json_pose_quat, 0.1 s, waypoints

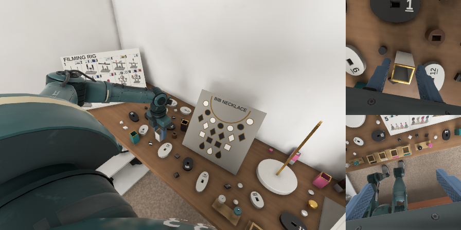R 373 -242 413, 0 0 -100, 0 -100 0, 110. L 437 450 42, -1 0 -100, -6 -100 0, 45. Base. Head 42 42. Camera 92 56 625, 55 50 -67, 67 -74 0
{"right": {"position": [0.373, -0.242, 0.413], "rotation": [0.000, -1.000, 0.000, 0.000], "gripper": 0.110}, "left": {"position": [0.437, 0.450, 0.042], "rotation": [0.001, -1.000, 0.030, 0.005], "gripper": 0.045}, "base": [0.000, 0.000, 0.000], "head": [0.733, 0.733]}

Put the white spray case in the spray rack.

{"right": {"position": [0.373, -0.242, 0.412]}, "left": {"position": [0.437, 0.450, 0.037], "rotation": [0.003, -1.000, 0.025, 0.005]}, "head": [0.716, 0.733]}
